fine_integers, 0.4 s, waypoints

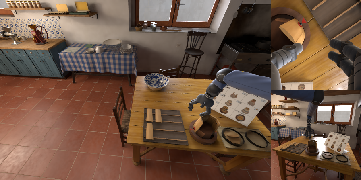R 831 -241 1014, 4 9 -99, 39 92 10, 57, tips 0 -40 176, 15 39 178, -15 39 178. Base. Camera 136 21 1739, 70 27 -66, 35 -94 -1
83061,-24056,101443,6219,30520,1541,5674,0,-4021,17600,1517,3878,17795,-1517,3930,17780,0,0,0

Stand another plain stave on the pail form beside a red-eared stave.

82654,-10426,93594,1329,31355,813,5818,0,-4042,17588,1517,4007,17794,-1517,3958,17769,-1,0,-4
